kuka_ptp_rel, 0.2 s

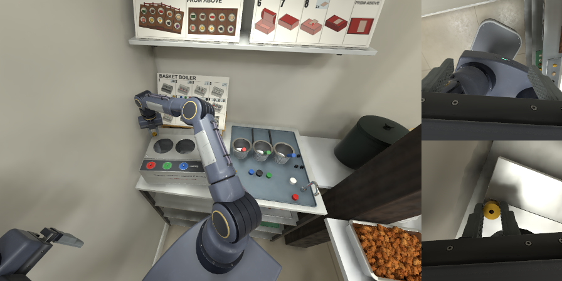R joints 15 59 25 48 -40 73 33, 664 -276 160, 9 5 -99, -42 -90 -9, 24. L joints -42 -12 -4 114 -16 91 60, 251 157 381, 0 0 -100, 34 -94 0, 110. Torso joints 594. Base. Head -47 48. Camera 26 -58 766, 45 -49 -75, -73 -68 0

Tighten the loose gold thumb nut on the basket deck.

R: PTP_REL {A1 -0.71, A2 0.01, A3 -1.53, A4 -0.65, A5 1.24, A6 0.18, A7 23.37}
R: GRIP(38.7)
L: PTP_REL {A1 -0.02, A2 0.01, A3 0.03, A4 -0.17, A5 0.02, A6 0.17, A7 0.00}
SET_torso({t1 -0.9})
